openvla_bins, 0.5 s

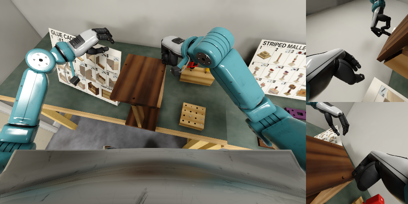R 44 -156 508, -18 28 94, -45 -88 17, 0, tips 21 44 80, 17 46 124, 6 44 74. L -175 -223 518, 42 -25 87, -62 62 48, 21, tips 15 -29 124, 21 -64 126, 4 -65 125. Base. Head 0 62. Camera 1480, 0 -47 -88

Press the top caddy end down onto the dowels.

126 127 128 128 128 128 0 128 128 128 128 129 127 128 128 128 128 128 128 128 128 128 56 128 128 128 128 128 128 128 128 128 128 128 128 128 128
